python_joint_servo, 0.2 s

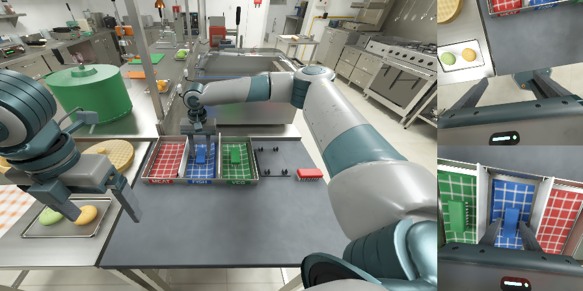R joints 96 35 -102 98 94 -81 87, 629 -186 44, 0 0 -100, 44 90 0, 52. L joints 106 33 -83 135 -71 91 -104, 395 112 188, 1 0 -100, -44 -90 0, 128. Torso joints 689. Base. Camera 133 -36 542, 68 -32 -66, -42 -91 0
right.servo_j([1.673, 0.620, -1.776, 1.703, 1.635, -1.416, 1.522])
right.gripper.move(0.052)
left.servo_j([1.844, 0.583, -1.456, 2.356, -1.235, 1.593, -1.807])
left.gripper.move(0.128)
torso.move(0.689)
base.move(0.000, 0.000, 0.000)

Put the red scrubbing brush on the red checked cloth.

right.servo_j([1.698, 0.621, -1.759, 1.703, 1.660, -1.444, 1.519])
